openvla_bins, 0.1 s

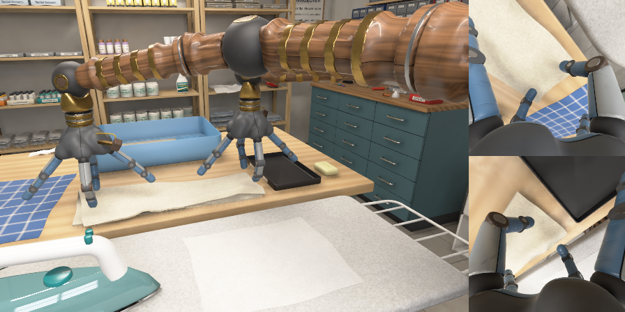R 45 41 927, 2 94 35, 31 33 -89, 75, tips 0 -48 179, 145 0 158, 0 47 179, -146 0 158. L -360 93 805, 1 94 35, 32 33 -89, 75, tips 0 47 179, 145 0 159, 0 -48 179, -146 0 158. Camera 424, -2 -94 -35

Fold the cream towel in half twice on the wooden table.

128 128 128 128 128 128 98 128 128 128 128 128 128 128 128 128 128 128 128 128 128 128 128 128 128 99 128 128 128 128 128 128 128 128 128 128 128 128
